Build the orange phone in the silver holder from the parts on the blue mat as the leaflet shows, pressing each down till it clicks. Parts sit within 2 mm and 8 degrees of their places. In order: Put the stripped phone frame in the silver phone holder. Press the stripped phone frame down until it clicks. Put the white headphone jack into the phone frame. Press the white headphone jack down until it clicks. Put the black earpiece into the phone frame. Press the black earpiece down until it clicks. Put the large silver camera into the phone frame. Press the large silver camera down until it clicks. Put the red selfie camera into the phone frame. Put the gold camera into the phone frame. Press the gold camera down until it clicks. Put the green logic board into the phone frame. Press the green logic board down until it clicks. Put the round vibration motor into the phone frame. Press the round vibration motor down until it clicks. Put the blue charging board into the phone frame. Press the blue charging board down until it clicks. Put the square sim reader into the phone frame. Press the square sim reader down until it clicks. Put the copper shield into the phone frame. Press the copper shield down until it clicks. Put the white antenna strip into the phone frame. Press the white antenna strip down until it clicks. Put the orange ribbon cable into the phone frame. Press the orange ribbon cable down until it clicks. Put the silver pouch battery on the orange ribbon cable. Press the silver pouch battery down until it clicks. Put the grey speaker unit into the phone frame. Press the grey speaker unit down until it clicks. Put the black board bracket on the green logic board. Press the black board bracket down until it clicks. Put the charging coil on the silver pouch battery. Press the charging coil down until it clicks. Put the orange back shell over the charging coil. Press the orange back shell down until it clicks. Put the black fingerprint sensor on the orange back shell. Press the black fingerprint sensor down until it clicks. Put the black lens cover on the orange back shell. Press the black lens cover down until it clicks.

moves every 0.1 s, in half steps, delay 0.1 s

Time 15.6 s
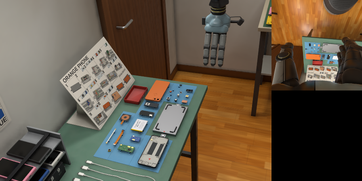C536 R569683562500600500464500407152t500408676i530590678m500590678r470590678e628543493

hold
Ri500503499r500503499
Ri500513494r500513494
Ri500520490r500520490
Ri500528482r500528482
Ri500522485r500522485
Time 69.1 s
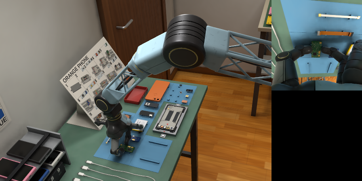C536 R459754497508600502539495592026t500474658i530622659m500523660r470624658e523607448

Rt500499499i500502498m500498499
R500500500i500501499r500499500
R500496500r500499501
R503484503t500501499i500501499m500498499
R517470512i500501499r500501499
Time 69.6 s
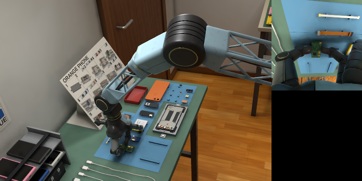C536 R459754497509600502539495592024t500474658i530621660m500521660r470621661e523607448

R536460524
R563462542499500501500
R591472560i500502498r500499501
R608486572497500500500r500498502
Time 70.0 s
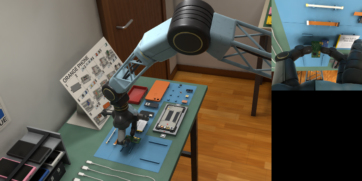C536 R469746504508600502539495592024t500474658i530619662m500521660r470621660e528598450

R610496572
R609502571r500500499
R605504569499500499500
R588510560
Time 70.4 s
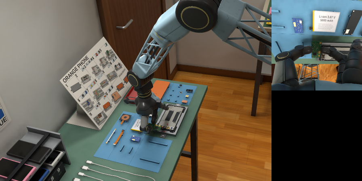C536 R493746520507600501539497592024t500474658i530618663m500521660r470619662e536588463

R568522544
R541524524499500499500
R518518511
R506512503500500500500
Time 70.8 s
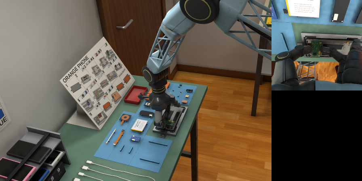C536 R505750528508600499539498592024t500474658i530618663m500521660r470616664e540587473

R501508499
R501504499
R500502500
hold
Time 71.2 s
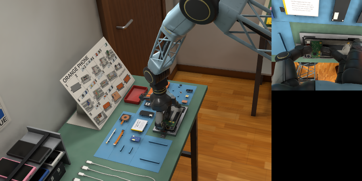C536 R506751528507600499539498592024t500474658i530618663m500521660r470616664e540588474

hold
Ri500502498m500499499r500503498
Rt500500501i500501500m500499500r500501500
Rt500499500m500501500
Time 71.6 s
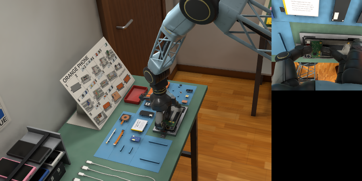C536 R506751528507600499538498592024t500474658i530617664m500522660r470617664e540588474

Ri500501499
Rt500498500i500500501m500502500
Rt500497500i500501500m500502500
Ri500499501
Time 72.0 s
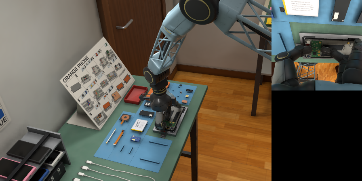C536 R506751528507600499539498592026t500474657i530618663m500523660r470616665e540588474

Rt500497501
R500498500
R500496497503500500500
R511496509506500497500i500501499m500501500
R527498529506500497500t500501500i500504497r500505496
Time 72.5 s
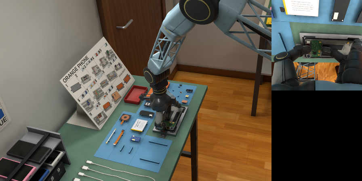C536 R506751528508600501538496592030t500471658i530617663m500524660r470616665e540588473

R528506534504500499500t500502500i500506495r500507494
R516510520r500506495
R503510503i500504496r500505495
R500508500501500499500r500504496
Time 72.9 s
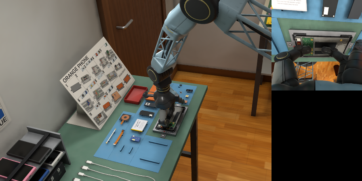C536 R510751533508600503538494592030t500472657i530623659m500525661r470620661e541588475

hold
Ri500504496r500505496
Ri500505496
R504500504501502499500t500502501m500496499
